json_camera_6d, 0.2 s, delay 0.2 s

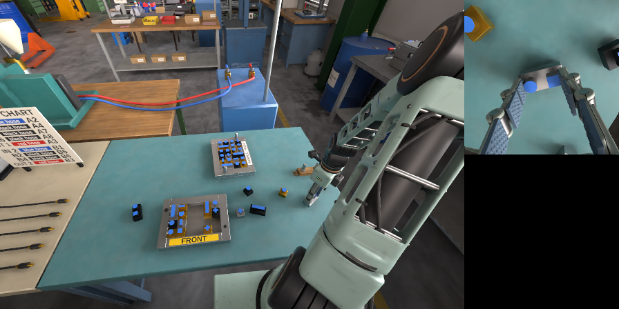R 330 167 752, -1 70 71, 78 -45 44, 48. Base. Camera 702, 0 -69 -72
{"arm": {"position": [0.330, 0.167, 0.752], "rotation": [-0.628, -0.559, 0.542, 0.778, -0.446, 0.442], "gripper": 0.048}, "base": [0.000, 0.000, 0.000]}

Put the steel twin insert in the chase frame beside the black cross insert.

{"arm": {"position": [0.330, 0.160, 0.744], "rotation": [-0.628, -0.558, 0.542, 0.778, -0.447, 0.441], "gripper": 0.037}, "base": [0.000, 0.000, 0.000]}
